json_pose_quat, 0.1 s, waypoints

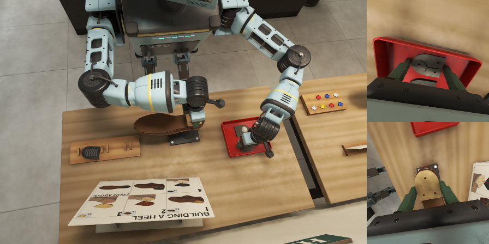R 469 43 979, 0 7 -100, 100 0 0, 57. L 572 294 819, 0 0 -100, 1 -100 0, 81. Base. Camera 787 -106 1751, -37 12 -92, 17 98 6
{"right": {"position": [0.469, 0.043, 0.979], "rotation": [0.025, -0.705, -0.708, -0.027], "gripper": 0.057}, "left": {"position": [0.572, 0.294, 0.819], "rotation": [0.000, 1.000, 0.005, 0.001], "gripper": 0.081}, "base": [0.000, 0.000, 0.000]}

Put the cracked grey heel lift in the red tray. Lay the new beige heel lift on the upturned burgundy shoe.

{"right": {"position": [0.468, 0.043, 0.977], "rotation": [0.024, -0.705, -0.708, -0.023], "gripper": 0.076}, "left": {"rotation": [0.000, 1.000, 0.001, 0.000], "gripper": 0.090}}
